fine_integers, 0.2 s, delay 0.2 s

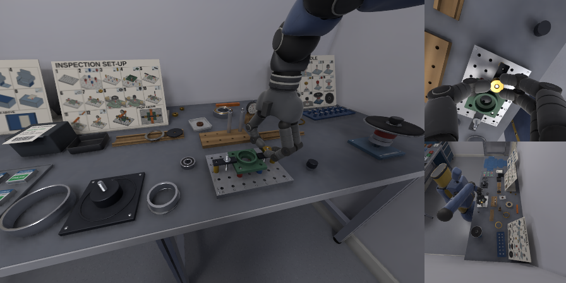R 459 -182 62, 0 0 -100, -86 -51 0, 14, tips 0 -19 158, 15 17 160, -15 18 160. Base. Head -3 34. Camera 141 -9 317, 83 -4 -56, -5 -100 0
45908,-18166,6178,-27280,15543,-24,1439,0,-1938,15815,1517,1728,15971,-1517,1776,16012,0,0,0,-527,5943

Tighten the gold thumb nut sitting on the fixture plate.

46006,-18348,6203,-19033,24991,53,50,0,-1439,15488,1517,1157,15695,-1517,1149,15752,5,6,0,-529,5943
